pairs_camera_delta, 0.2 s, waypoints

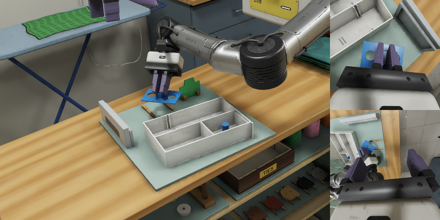R -168 -265 1114, 7 92 38, -53 -29 80, 94. L -14 -56 1117, -17 97 -19, -94 -10 32, 11. Base. Camera 640, -11 -84 -53

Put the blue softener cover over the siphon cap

R: position x=+0 y=-1 z=+0 | L: position x=+30 y=+7 z=-24 rotation rx=+0.1 ry=-8.1 rz=-5.1 grip=-11 | base forward=-1 left=+0 turn_left=+0.0
